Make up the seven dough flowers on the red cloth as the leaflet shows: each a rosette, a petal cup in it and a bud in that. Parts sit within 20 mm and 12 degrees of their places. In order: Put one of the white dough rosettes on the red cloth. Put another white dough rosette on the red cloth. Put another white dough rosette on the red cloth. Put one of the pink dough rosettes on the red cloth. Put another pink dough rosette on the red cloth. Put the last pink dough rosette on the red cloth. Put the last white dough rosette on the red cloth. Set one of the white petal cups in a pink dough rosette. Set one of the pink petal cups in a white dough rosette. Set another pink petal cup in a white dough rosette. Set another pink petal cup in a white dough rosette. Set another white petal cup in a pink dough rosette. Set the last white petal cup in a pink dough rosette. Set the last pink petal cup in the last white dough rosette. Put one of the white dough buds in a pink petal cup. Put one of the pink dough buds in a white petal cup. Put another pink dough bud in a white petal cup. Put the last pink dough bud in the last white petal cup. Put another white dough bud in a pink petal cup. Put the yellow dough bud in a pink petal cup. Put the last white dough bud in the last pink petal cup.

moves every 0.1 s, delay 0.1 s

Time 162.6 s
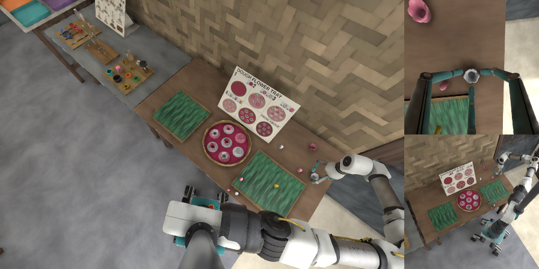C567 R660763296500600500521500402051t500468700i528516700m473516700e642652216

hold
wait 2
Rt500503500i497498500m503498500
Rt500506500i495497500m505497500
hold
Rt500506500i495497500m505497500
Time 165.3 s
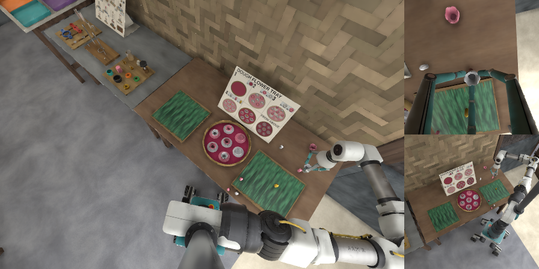C567 R641748308500600500509500400034t500478699i520512699m479512699e642654219

R444498532500508500500
R444499532500508500500
R443499533500507500500
R443499533500507500500
R443499532500508500500i485494495
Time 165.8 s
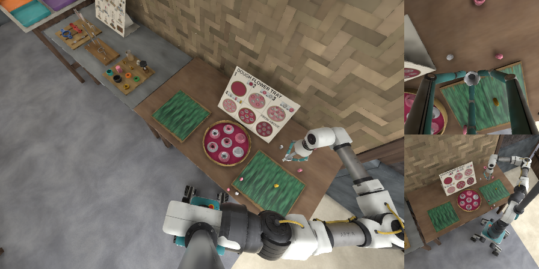C567 R618748322500600500497500400034t500478699i520512699m479512699e643664235

R444499532500508500500e491520548
R444499532500508500500
R444498533500508500500
R443498532500508500500
R443499532500508500500
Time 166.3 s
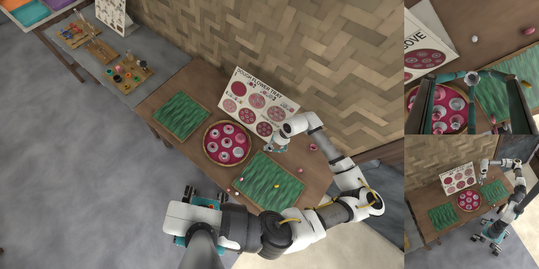C567 R594748336500600500485500401034t500478699i520512699m479512700e639674257

R444499532501507500500t500509498i486493496m516492495
R444499532501507500500
R445499532501508500500
R447499530500508499500
R454502526500508499500
